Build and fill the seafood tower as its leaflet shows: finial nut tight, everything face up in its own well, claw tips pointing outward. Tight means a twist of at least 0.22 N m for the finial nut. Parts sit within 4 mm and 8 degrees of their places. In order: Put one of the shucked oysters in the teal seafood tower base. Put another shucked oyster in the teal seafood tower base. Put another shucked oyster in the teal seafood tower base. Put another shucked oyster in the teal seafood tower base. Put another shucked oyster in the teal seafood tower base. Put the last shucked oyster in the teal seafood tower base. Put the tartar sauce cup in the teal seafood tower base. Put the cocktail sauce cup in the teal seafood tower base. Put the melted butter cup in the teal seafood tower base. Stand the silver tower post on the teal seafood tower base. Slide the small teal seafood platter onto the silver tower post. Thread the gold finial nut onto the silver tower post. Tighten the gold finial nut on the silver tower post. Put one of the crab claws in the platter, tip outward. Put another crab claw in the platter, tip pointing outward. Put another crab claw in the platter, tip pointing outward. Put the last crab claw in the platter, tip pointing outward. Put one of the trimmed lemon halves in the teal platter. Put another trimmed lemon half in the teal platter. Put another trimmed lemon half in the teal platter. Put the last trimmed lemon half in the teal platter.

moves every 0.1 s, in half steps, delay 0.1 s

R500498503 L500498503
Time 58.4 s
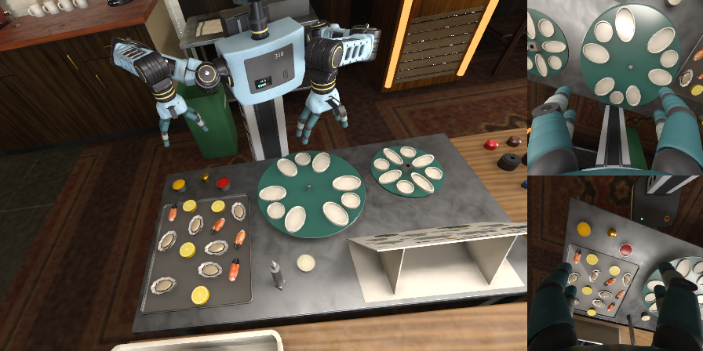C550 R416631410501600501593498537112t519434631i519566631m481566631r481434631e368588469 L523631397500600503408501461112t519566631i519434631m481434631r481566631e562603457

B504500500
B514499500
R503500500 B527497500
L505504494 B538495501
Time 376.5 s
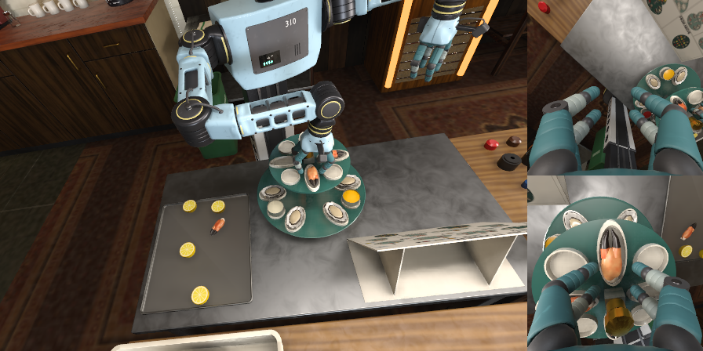C550 R511647375482598499402482500044t519470631i519530631m481530631r481470631e445593371 L593606415498600503435501424040t518529631i519472632m481472631r481529631e616574484

R496498482499500487500
R497498480499500487500
R496500482499500487500
R496502485499500487500
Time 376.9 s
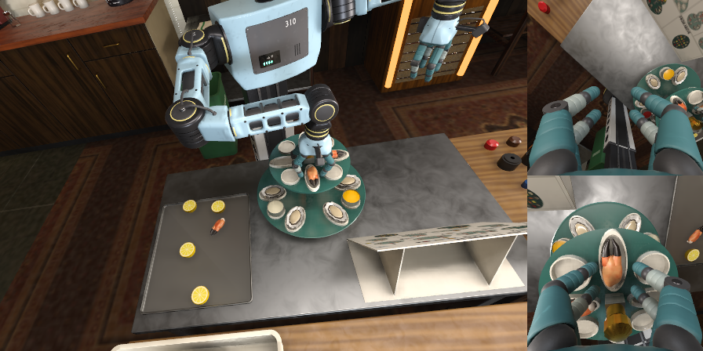C550 R511647372488599499401488500045t519470631i519531631m481531631r481470631e442593371 L593606415498600503435501424040t518529631i519472632m481472631r481529631e616574484

R497502488501500488500
R497502490501500488500
R497502493501500488500
hold
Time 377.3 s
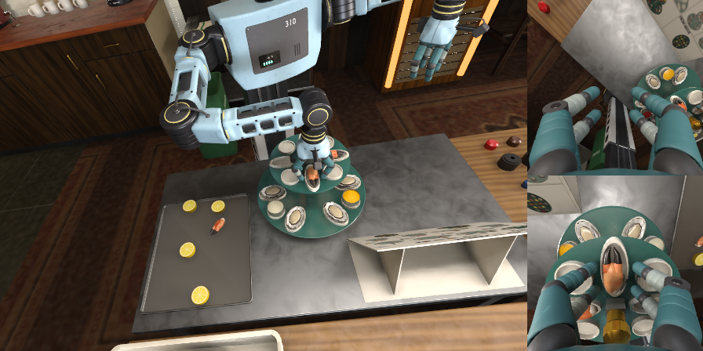C550 R511648370495600500400495500045t519470631i519531631m481531631r481470631e438593371 L593606415498600503435501424040t518529631i519472632m481472631r481529631e616574484

R497500498
R498500499500500497500
hold
R497500500
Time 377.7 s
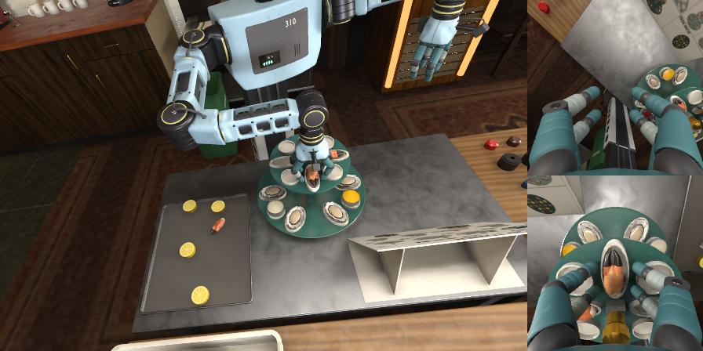C550 R511648369498600500400498500045t519470631i519531631m481531631r481470631e436594371 L593606415498600503435501424040t518529631i519472632m481472631r481529631e616574484

Rt500505500i500495500m500495500r500505500
hold
Ri500495500m500495500
Rt500505500i500494500m500495500r500505500
Rt500505500i500494500m500495500r500504500
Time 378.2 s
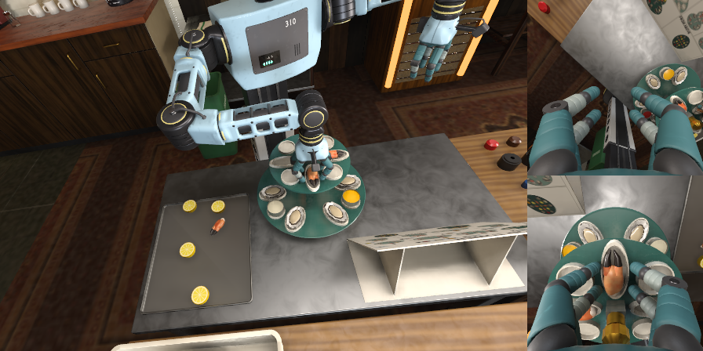C550 R511648369498600500400498500037t519474631i519527631m481527631r481474631e436594371 L593606415498600503435501424040t518529631i519472632m481472631r481529631e616574484

Rt500505500i500494500m500495500r500504500
Rt500505500i500494500m500495500r500504500
Rt500505500i500494500m500495500r500504500
Rt500502500i500497500m500495500r500504500
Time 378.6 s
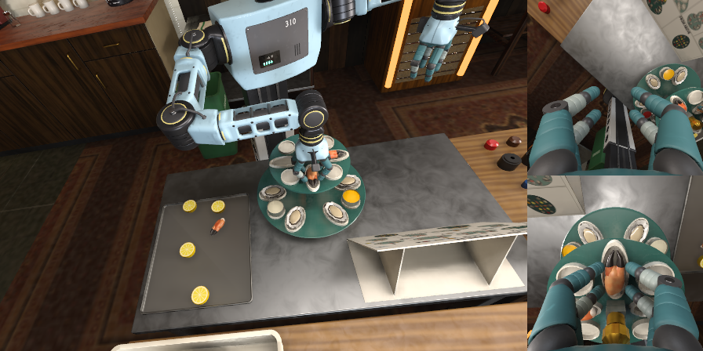C550 R511648369498600500400498500025t519479631i519521631m481521631r481478631e436594371 L593606415498600503435501424040t518529631i519472632m481472631r481529631e616574484

Rt500499500i500499499m500495500r500504500
Rt500502500i500497499m500499500r500501500
Rt500506498i500491497m500495498r500505498
Rt500509497i500487496m500491496r500509497
Rt500507498i500489497m500492497r500508498
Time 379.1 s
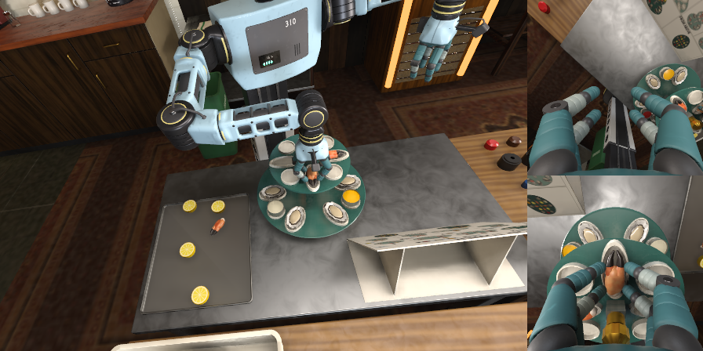C550 R511648369498600500400498500022t519481631i519519631m481518631r481481631e436594371 L593606415498600503435501424040t518529631i519472632m481472631r481529631e616574484

Rr500507498
hold
hold
Rt500503499i500495499m500497499r500504499
Rt500500499i500500499m500501500r500500501
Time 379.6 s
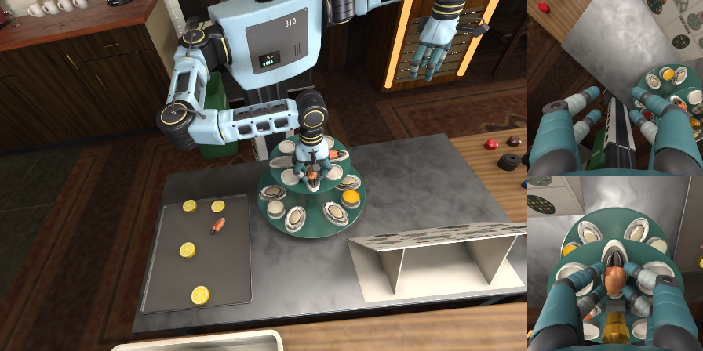C550 R511648369498600500400498500022t519481631i519519631m481517631r481481631e436594371 L593606415498600503435501424040t518529631i519472632m481472631r481529631e616574484

Rt500498500i500502500m500502500r500498500
Rt500496500i500504500m500504500r500496500
Rt500490500i500510500m500510500r500490499
Rr500490500
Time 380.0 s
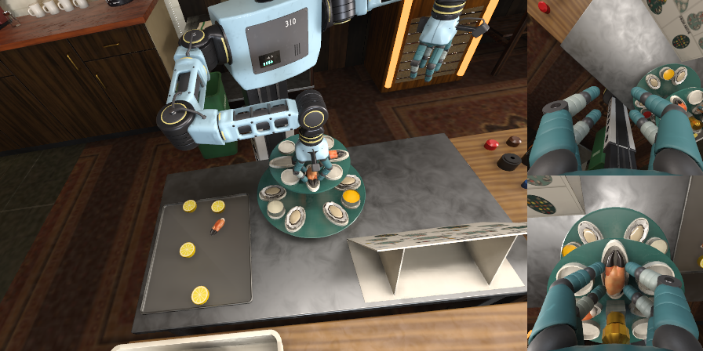C550 R511648369498600500400498500027t519478631i519522631m481520631r481478631e436594371 L593606415498600503435501424040t518529631i519472632m481472631r481529631e616574484

Rt500494500i500506500r500494500
hold
hold
hold
R499486502
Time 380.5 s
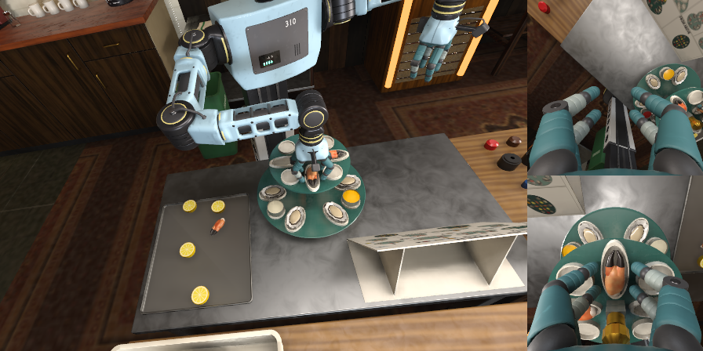C550 R511648369498600500400498500042t519471631i519529631m481529631r481471631e436594371 L593606415498600503435501424040t518529631i519472632m481472631r481529631e616574484

R498472503
R494452501
R484438498500502500500
R454440489500506500500
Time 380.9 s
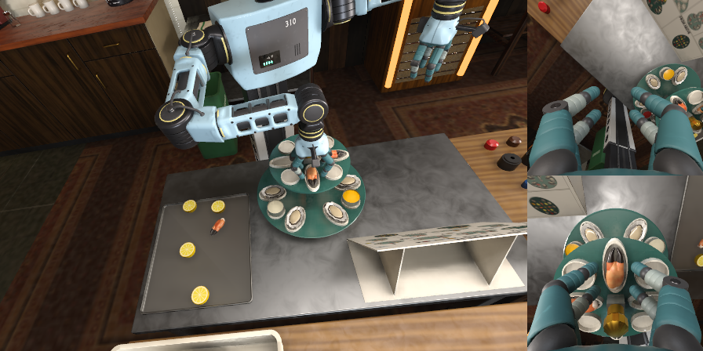C550 R511643369499600500400499500042t519471631i519529631m481529631r481471631e436592371 L593606415498600503435501424040t518529631i519472632m481472631r481529631e616574484

R424450479500512500500
R396470474500516500500
R384486473502516501500
R380498472502518501500
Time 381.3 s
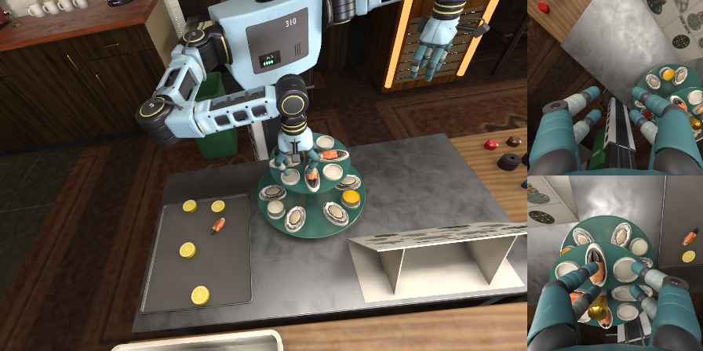C550 R499636366499600499400499507042t519471631i519529631m481529631r481471631e426589372 L593606415498600503435501424040t518529631i519472632m481472631r481529631e616574484

R378506474502518501500
R380518478500520503500
R383532484500522503500m500501500r500499500
R389548493500524503500
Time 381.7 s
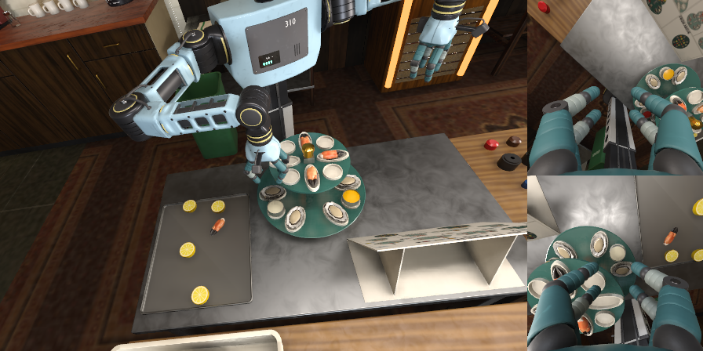C550 R479637361499600500401499517042t519471631i519529631m481529631r481471631e408588378 L593606415498600503435501424040t518529631i519472632m481472631r481529631e616574484

R394560500502524501500t500499500
R398570505500524500500
R401574507500524500500i500501499m500501500
R401574507499524502500
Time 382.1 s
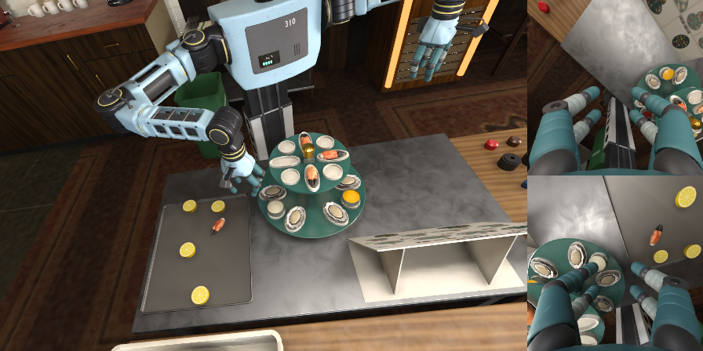C550 R461647361499600500405499531043t519470631i519529631m481530631r481470631e393589388 L593606415498600503435501424040t518529631i519472632m481472631r481529631e616574484

R401576507499524502500i500501500r500499500
R399578506499524502500i500501500
R399580506500524500500t500499500m500501500
R398580505500524500500
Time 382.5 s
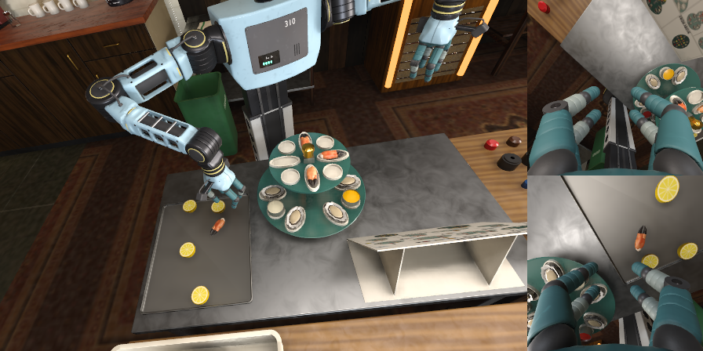C550 R445661362499600501410499544044t519470631i519530631m481530631r481470631e383587399 L593606415498600503435501424040t518529631i519472632m481472631r481529631e616574484

R402582503500522500500
R416584503499518502500
R436584503499514502500
R463580503
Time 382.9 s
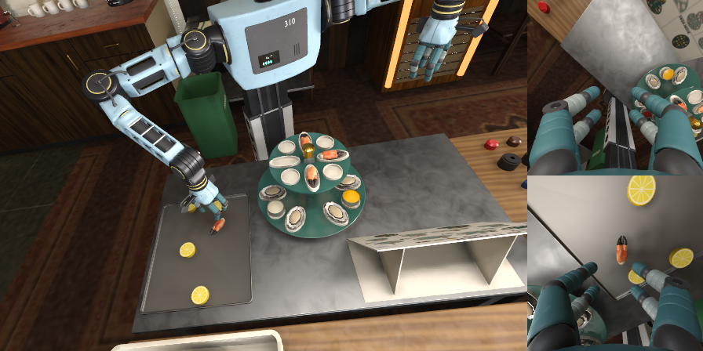C550 R430675362499600501416498555045t519469631i519531631m481531631r481470631e379585406 L593606415498600503435501424040t518529631i519472632m481472631r481529631e616574484

R483570503
R496556502499502502500
R500540500
R500524503
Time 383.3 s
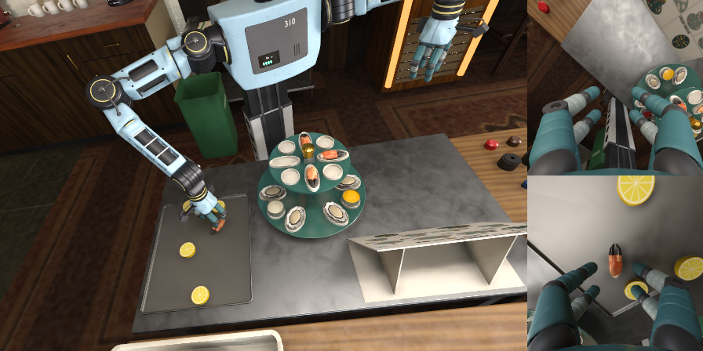C550 R427687362498600501418498557045t519469631i519531631m481531631r481470631e380588404 L593606415498600503435501424040t518529631i519472632m481472631r481529631e616574484

hold
R500502503
hold
hold
hold
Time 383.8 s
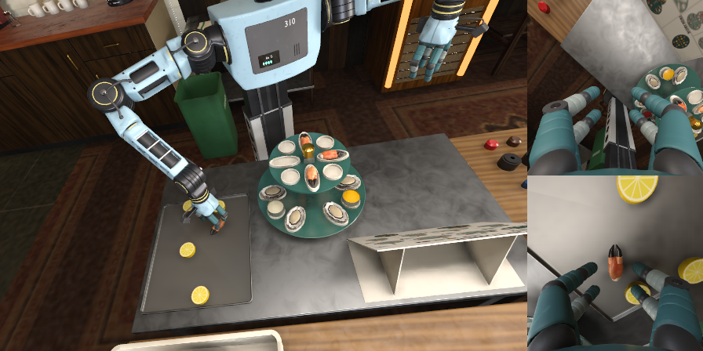C550 R427689362498600501418498557045t519469631i519531631m481531631r481470631e381590403 L593606415498600503435501424040t518529631i519472632m481472631r481529631e616574484

hold
R502498501
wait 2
R500508503
R499520504500498500500
R499534504e512510484
R499544504500496500500
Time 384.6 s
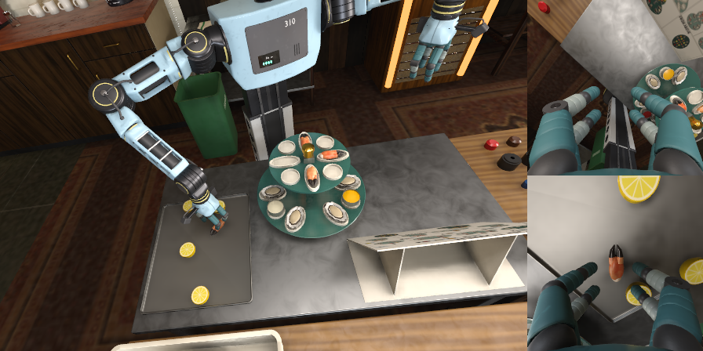C550 R427690362498600501418498557045t519469631i519531631m481531631r481470631e381590403 L593606415498600503435501424040t518529631i519472632m481472631r481529631e616574484

R499548504
R499546504
R500536503
R500526503
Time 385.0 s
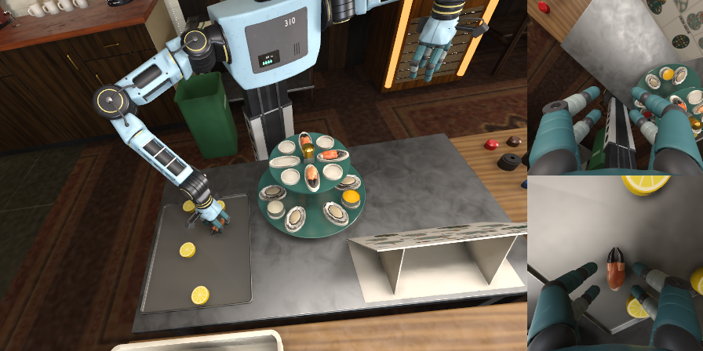C550 R427698363498600501417498555045t519469631i519531631m481531631r481470631e384593400 L593606415498600503435501424040t518529631i519472632m481472631r481529631e616573484

hold
R500506503
hold
Rt500505500i500495500m500495500r500505500
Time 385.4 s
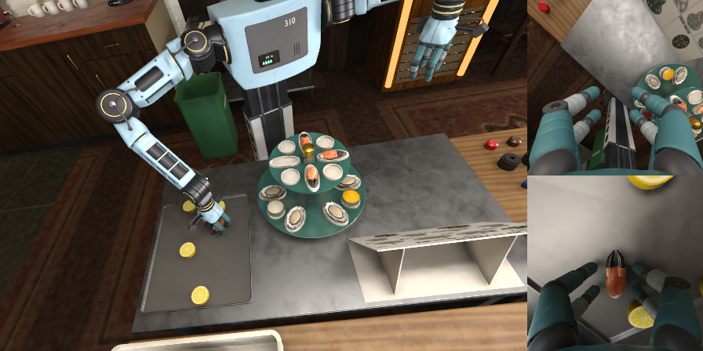C550 R427701363498600501417498555045t519469631i519531631m481531631r481470631e385594399 L593606415498600503435501424040t518529631i519472632m481472631r481529631e616573484

hold
Ri500495500
Rt500505500i500495500m500495500r500505500
Rt500505500i500495500m500495500r500505500
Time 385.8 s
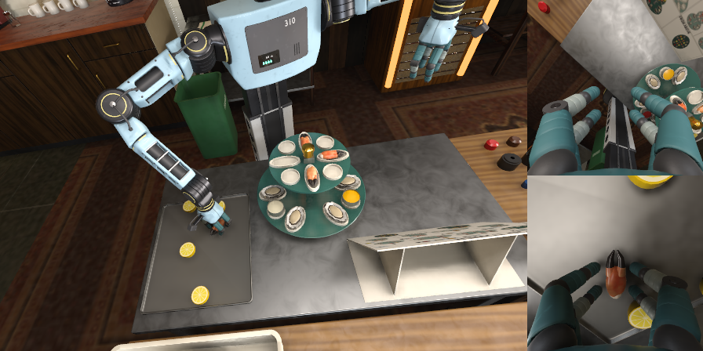C550 R427701363498600501417498555037t519473631i519527631m481527631r481474631e385594399 L593606415498600503435501424040t518529631i519472632m481472631r481529631e616573484

Rt500505500i500495500
Rt500505500i500495500m500495500r500505500
Rt500505500i500495500m500496500r500505500
Rt500505500i500495500m500496500
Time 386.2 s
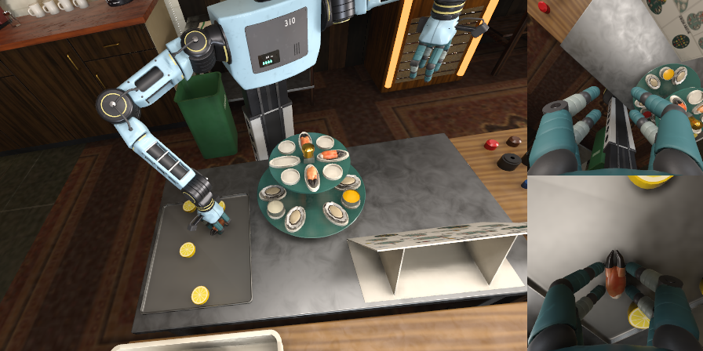C550 R427701363498600501417498555026t519479631i519521631m481522631r481478631e385594399 L593606415498600503435501424040t518529631i519472632m481472631r481529631e616573484

Rt500499500i500500499m500496500r500504500
Rm500501500r500505500
Rt500504499i500495499m500497499r500503499
Rt500509498i500489497m500491497r500509497
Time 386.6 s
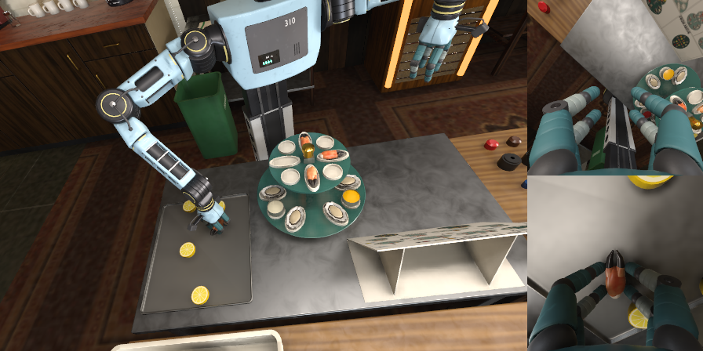C550 R427701363498600501417498555025t519479631i519521631m481520631r481482631e385594399 L593606415498600503435501424040t518529631i519472632m481472631r481529631e616573484

Rt500510497i500486496m500487496r500511496
Ri500486496r500511496
hold
hold
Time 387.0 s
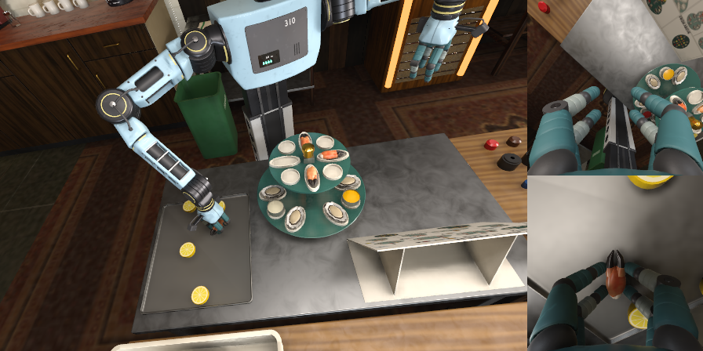C550 R427701363498600501417498555021t519482631i519519631m481519631r481484631e385594399 L593606415498600503435501424040t518529631i519472632m481472631r481529631e616573484

R499492502
R499482502
R499464502
R502448501
R503428502500504500500
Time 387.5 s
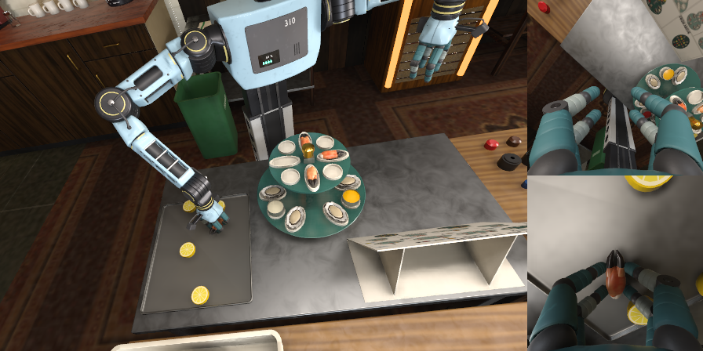C550 R427699363498600501417498555021t519482631i519519631m481519631r481484631e384593400 L593606415498600503435501424040t518529631i519472632m481472631r481529631e616573484

R510412503500508500500t499509497i500485495m500488496r500512496
R524402508500516500500t499510497i500483494m500487496r500512496
R538400515501524498500t500511496i500481493m500487495r500513495
R550400519501532498500r500511495
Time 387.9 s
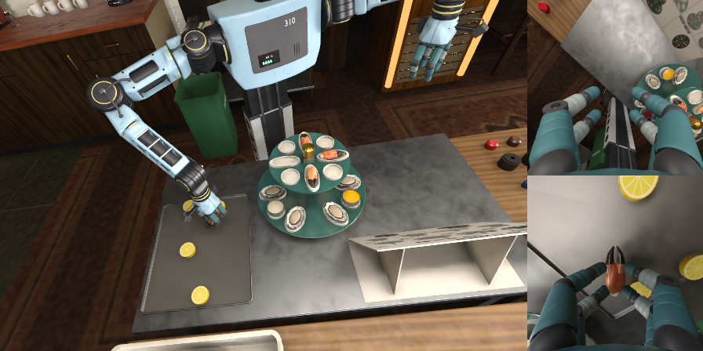C550 R428685363498600500419498559022t519482631i519520631m481516630r481486630e380588404 L593606415498600503435501424040t518529631i519472632m481472631r481529631e616573484

R559404521500536500500m500489496
R561406522502536501500m500490496r500510496
R559406521502538501500
R559406521503538500500
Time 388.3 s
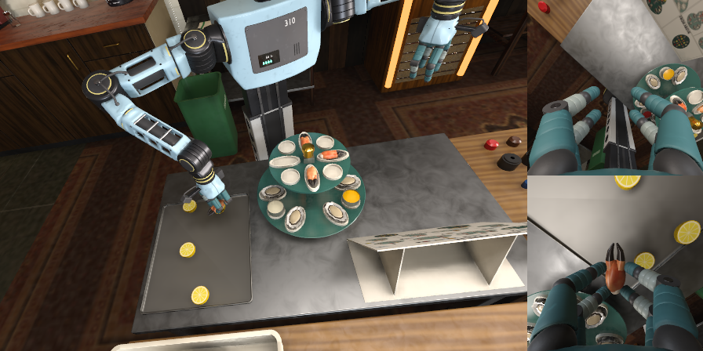C550 R438669366499600500432499573022t519482631i519520631m481515630r481487630e379585405 L593606415498600503435501424040t518529631i519472632m481472631r481529631e616573484

R562406520501538498500
R565408520501538498500
R568410522500538500500
R574420527502538501500
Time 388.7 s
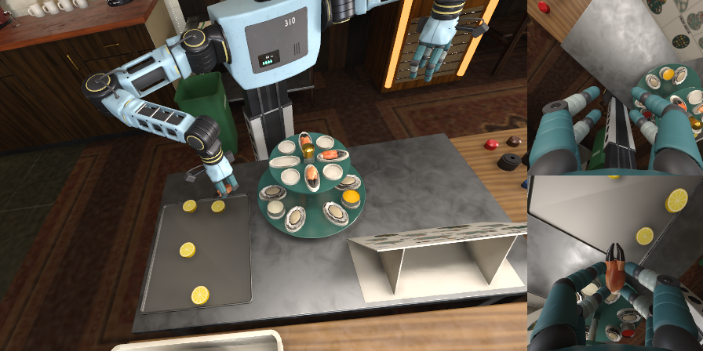C550 R448653370499600501449499586022t519482631i519520631m481515630r481487630e381585402 L593606415498600503435501424040t518529631i519472632m481472631r481529631e616573484

R581432531502538501500e547506438
R592450537501536498500
R598466542501532498500i500481492m500491497r500509497
R600480546501530498500
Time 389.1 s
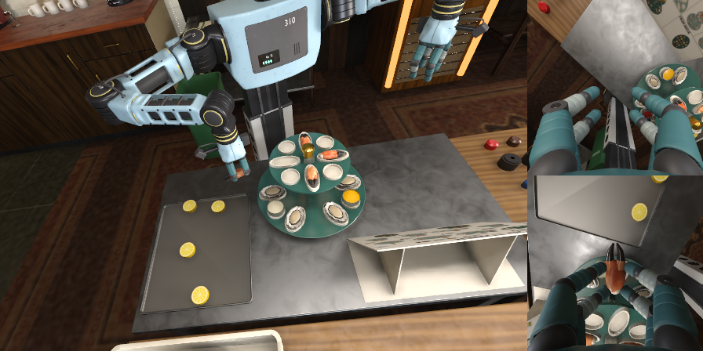C550 R462642374499600501469499595022t519482631i519520631m481515630r481487630e388586393 L593606415498600503435501424040t518529631i519472632m481472631r481529631e616573484

R600486546500530500500
R600486546500530500500
R600488546500528500500e605510440
R593500542501526498500
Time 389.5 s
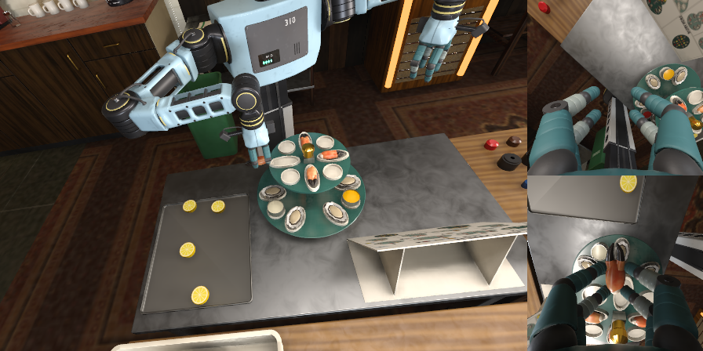C550 R479639381499600501487499599022t519482631i519520631m481515630r481487630e403590381 L593606415498600503435501424040t518529631i519472632m481472631r481529631e616573484

R577514536501522498500
R551530525
R525538513500508497500
R508536506
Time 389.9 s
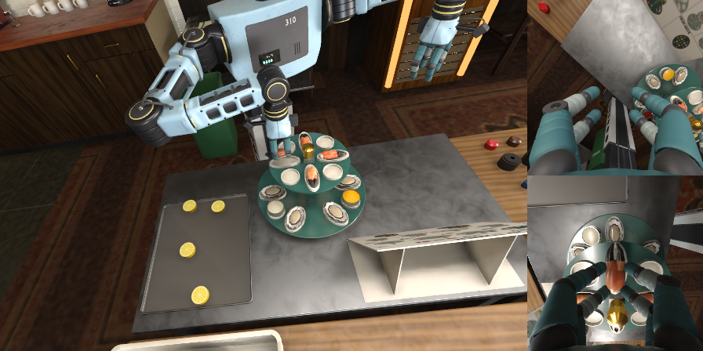C550 R493640387499600502500498600022t519482631i519520631m481515630r481487630e418592374 L593606415498600503435501424040t518529631i519472632m481472631r481529631e616573484

R499528502
hold
hold
hold
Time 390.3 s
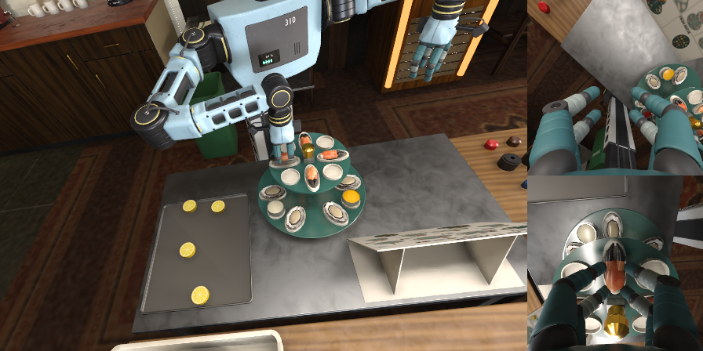C550 R494645388500600502501498600022t519482631i519520631m481515630r481487630e419594374 L593606415498600503435501424040t518529631i519472632m481472631r481529631e616573484

R499500502t499512496i500480492m500492498r500508497
hold
hold
hold
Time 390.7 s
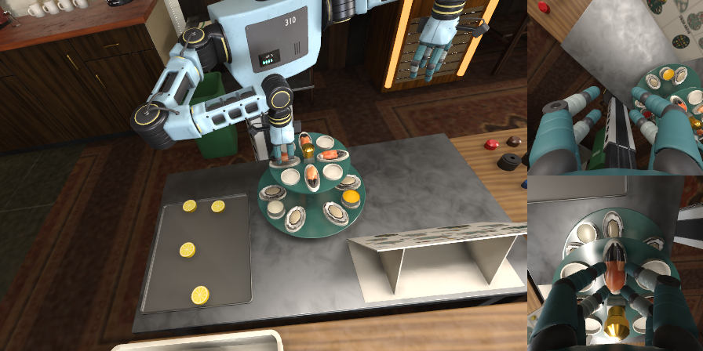C550 R495646388500600502501498600022t519482631i519520631m481515630r481487630e419594374 L593606415498600503435501424040t518529631i519472632m481472631r481529631e616573484

hold
R496500502
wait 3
R504502501500498500500
R512504501
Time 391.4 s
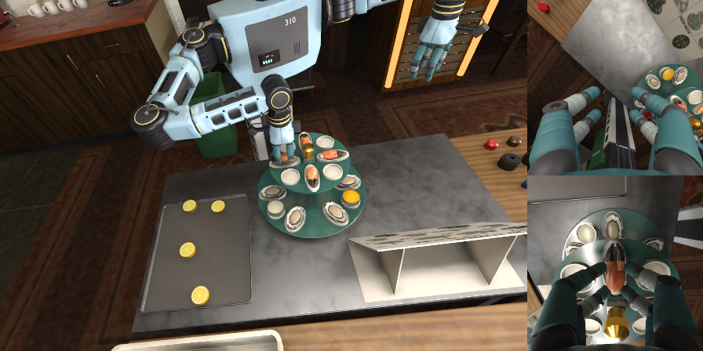C550 R494646388500600502501498600022t519482631i519520631m481515630r481487630e418594374 L593606415498600503435501424040t518529631i519472632m481472631r481529631e616573484

R513508502
R510510503500498500500
R505512504
Rt500509497i500484494m500494498r500505498
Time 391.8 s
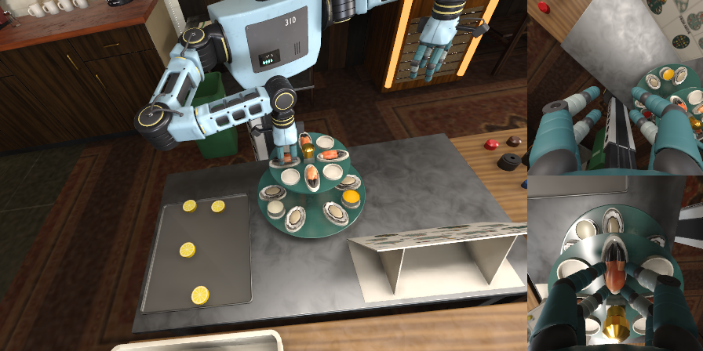C550 R497647388500600502500498600022t519482631i519520631m481515630r481487630e421595374 L593606415498600503435501424040t518529631i519472632m481472631r481529631e616573484

R497506500t500503499i500495498m500498499r500502499
R497502500t500499500i500501500m500501500r500499500
Rt500497500i500503500m500503500r500497500
Rt500495500i500505500m500505500r500495500
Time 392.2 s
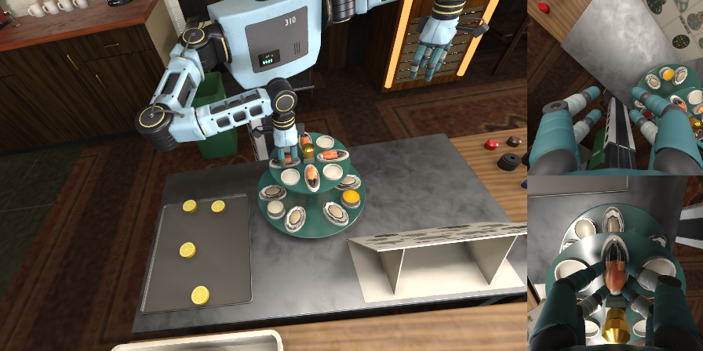C550 R497648388500600502500498600025t519480631i519521631m481516631r481485630e421596374 L593606415498600503435501424040t518529631i519472632m481472631r481529631e616573484

Rt500489500i500510500m500514500r500485500
Rt500491500i500508500m500512500r500487501
Rt500495500i500504500m500509500
Rm500503500
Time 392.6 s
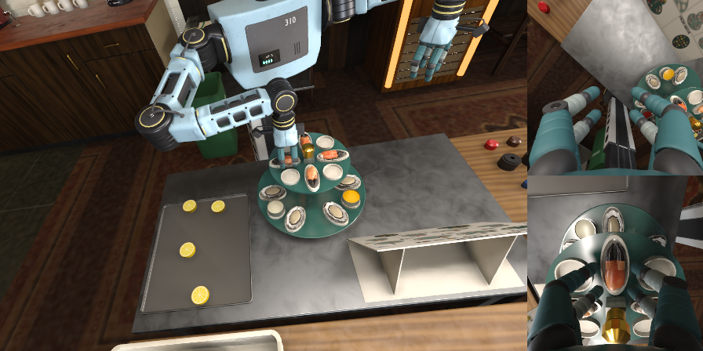C550 R497648388500600502500498600042t519471631i519529631m481527631r481473631e421596374 L593606415498600503435501424040t518529631i519472632m481472631r481529631e616573484

hold
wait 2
R499488502
R497476500
R493458500
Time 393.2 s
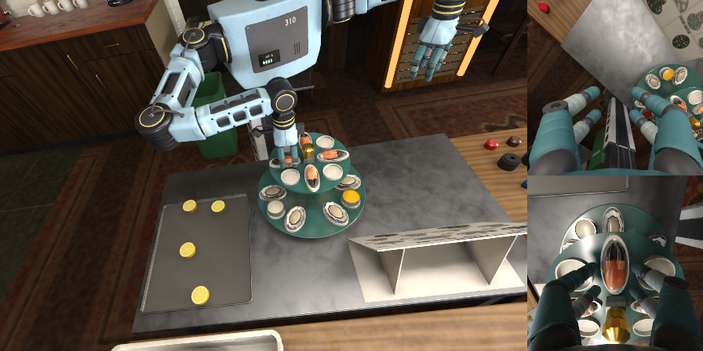C550 R497647388500600502500498600043t519471631i519529631m481529631r481471631e421595374 L593606415498600503435501424040t518529631i519472632m481472631r481529631e616573484

R484446498
R457448488
R427460482
R402476471
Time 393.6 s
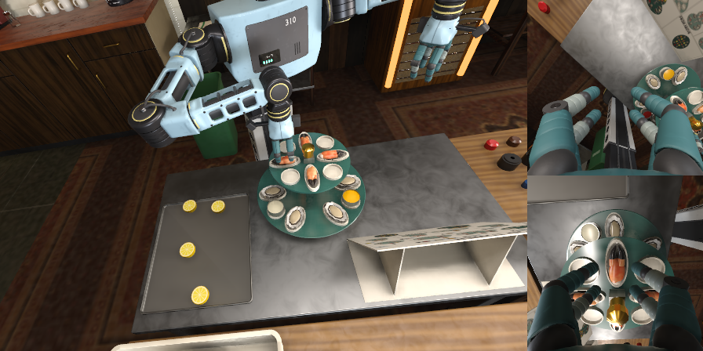C550 R493640387500600502500498600043t519471631i519529631m481529631r481471631e418592374 L593606415498600503435501424040t518529631i519472632m481472631r481529631e616573484

R391490466
R389500466
R390506467t500499500i500501500m500501500r500499500
R392518471
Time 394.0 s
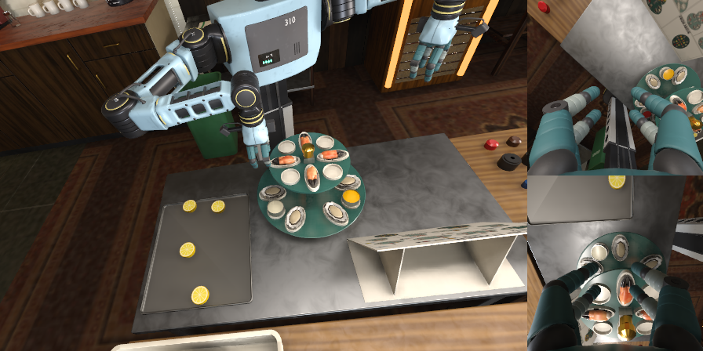C550 R475638381501600502500498600043t519471631i519529631m481529631r481471631e401589382 L593606415498600503435501424040t518529631i519472632m481472631r481529631e616573484

R394530475t500498500i500503500m500503500r500497500
R400548482t500498500i500502500
R406562486t500496500i500504500m500504500r500496500
R411572490t500497500
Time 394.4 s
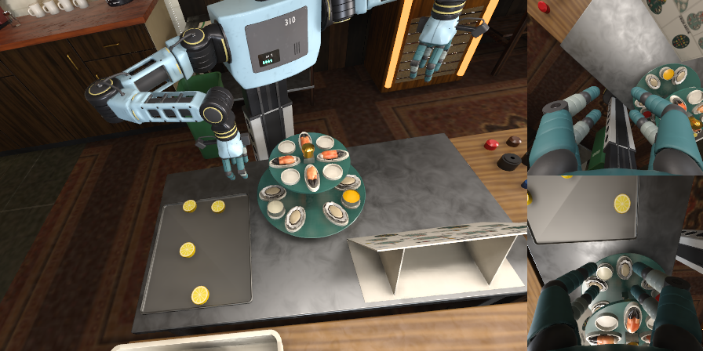C550 R458644376501600502500498600046t519469631i519531631m481531631r481469631e386586396 L593606415498600503435501424040t518529631i519472632m481472631r481529631e616573484

R416576493t500496500i500504500m500504500r500496500
R419578496
R422578498i500503500m500503500r500497500
R424582509t500499500
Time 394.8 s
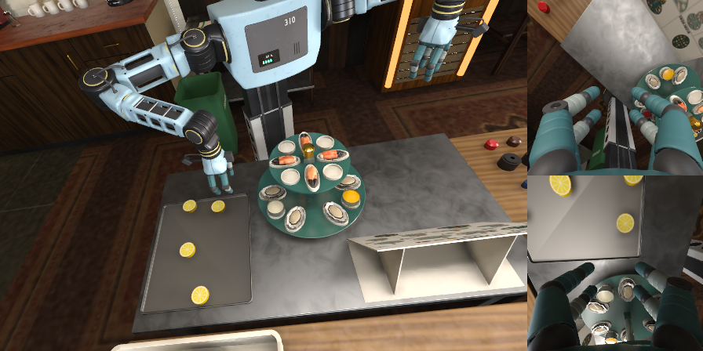C550 R444657375500600502500498600054t519465631i519535631m481534631r481465631e378583406 L593606415498600503435501424040t518529631i519472632m481472631r481529631e616573484

R428584522t500499500m500502500r500498500
R435588532t500499500
R443592538
R454598533
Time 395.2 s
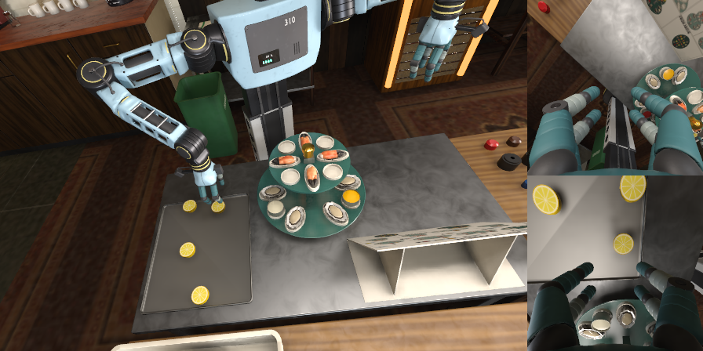C550 R433672378500600502500498600056t519464631i519536631m481536631r481464631e375580413 L593606415498600503435501424040t518529631i519472632m481472631r481529631e616573484

R464602526
R477598518
R488588513
R494574508
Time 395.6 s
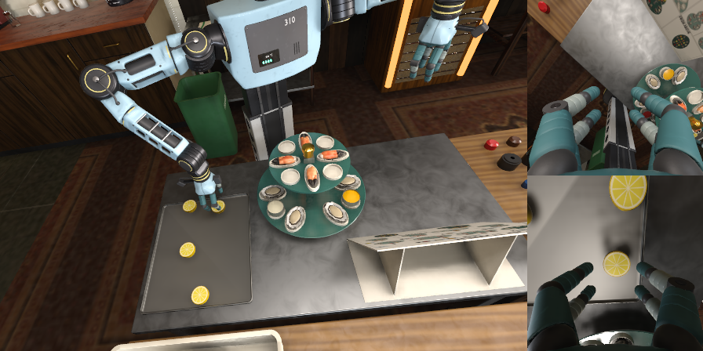C550 R427689382500600502500498600056t519464631i519536631m481536631r481463631e376583411 L593606415498600503435501424040t518529631i519472632m481472631r481529631e616573484

R499558504
R500540503
R502526504
hold
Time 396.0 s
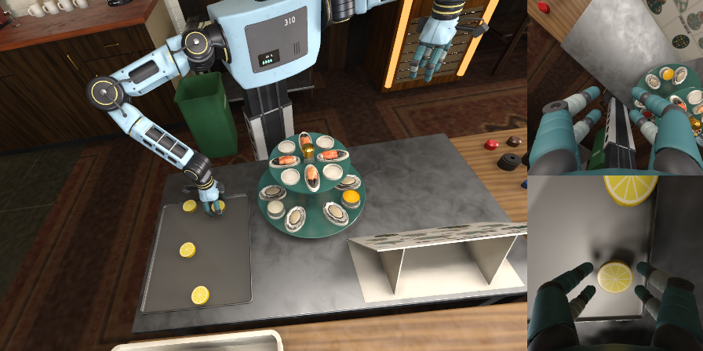C550 R427698382500600502500498600056t519464631i519536631m481536631r481463631e379588407 L593606415498600503435501424040t518529631i519472632m481472631r481529631e616573484

hold
hold
R499500502t500505500i500495500m500495500r500505500
hold
Rt500505500i500495500r500505500
